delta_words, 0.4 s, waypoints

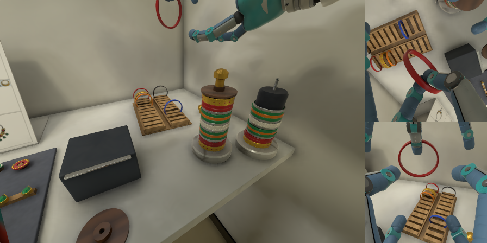R 42 -33 325, -70 15 69, 57 71 41, 79, tips 0 -46 123, 46 0 123, 0 46 123, -46 0 123. L -27 -70 376, 0 100 0, 73 0 -69, 0, tips 0 5 123, 80 0 120, 0 -4 122, -79 0 120. Base. Head 34 31. Camera 1064, 0 52 85, 100 0 0

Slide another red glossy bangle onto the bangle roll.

R left 36 up 8 away 19 tipaway 7 ccw 1 tipleft 6 open 1t500499500i500500500m500500500r500500500 L right 0 tipaway 0t500495497i500500500m500507497r500500500 B500500501
